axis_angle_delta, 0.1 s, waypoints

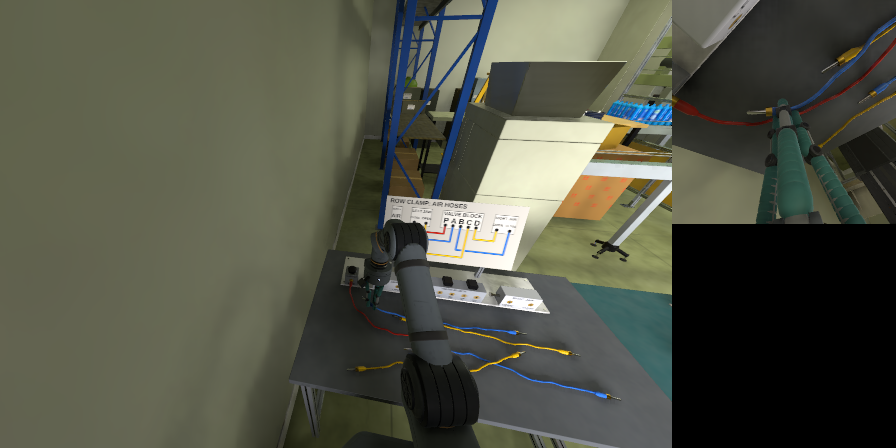R 600 130 59, -16 2 -99, 8 -100 -3, 18. Base. Camera 26 184 856, 80 14 -58, 17 -99 0

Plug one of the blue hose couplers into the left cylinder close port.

position: 0.2 -1.0 1.5; rotation: -0.14 -0.17 -0.98 23.7; gripper: 1.0
base: 0.0 0.0 0.0
